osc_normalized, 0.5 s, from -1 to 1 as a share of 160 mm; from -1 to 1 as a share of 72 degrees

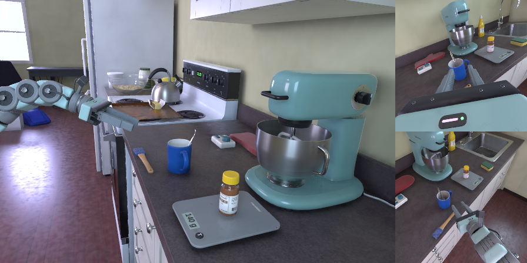R 704 -72 157, 85 -41 -32, -43 -90 0, 40. Base. Camera 607 -892 406, 34 89 -31, 94 -35 5

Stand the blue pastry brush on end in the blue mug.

[0.105, 0.092, -0.252, 0.185, 0.226, -0.305, 0.28, 0.000, 0.000, 0.000]
